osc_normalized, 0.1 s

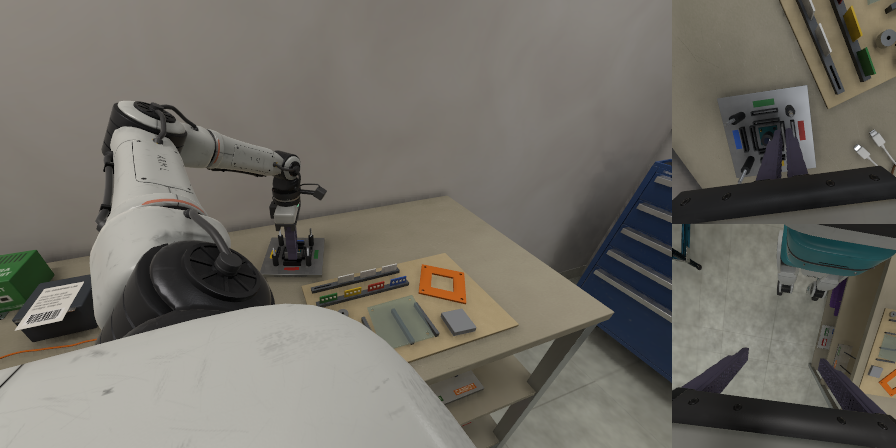R 371 -104 1206, 0 0 -100, 0 100 0, 128. L 202 711 891, 0 0 -100, -35 -94 0, 8. Base. Head 70 33. Camera 101 84 1393, 29 79 -54, 94 -34 0

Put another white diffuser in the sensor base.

[0.000, 0.000, 0.000, 0.000, 0.000, 0.000, -1.00, 0.005, 0.005, 0.097, 0.000, 0.000, 0.000, 0.86, 0.000, 0.000, 0.000, 0.000, 0.000]
